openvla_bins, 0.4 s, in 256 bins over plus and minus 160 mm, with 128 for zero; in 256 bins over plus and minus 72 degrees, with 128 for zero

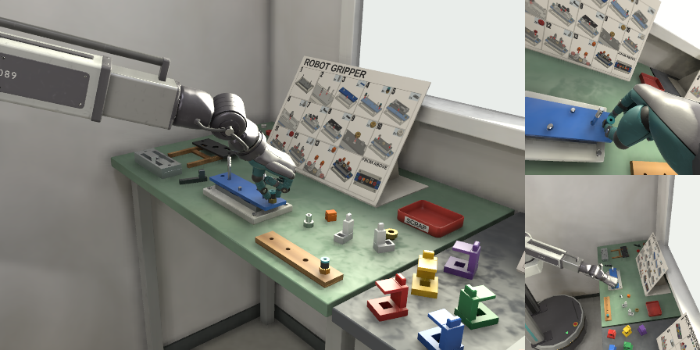R 19 39 1152, -9 82 56, 95 -9 29, 0, tips 14 39 120, 16 63 122, 7 32 72, -8 29 66, -17 31 57. Base. Camera 529, 0 -93 -38

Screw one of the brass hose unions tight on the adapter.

127 128 129 128 178 148 0 128 128 128 128 128 128 128 128 128 128 128 128 128 128 128 128 128 128
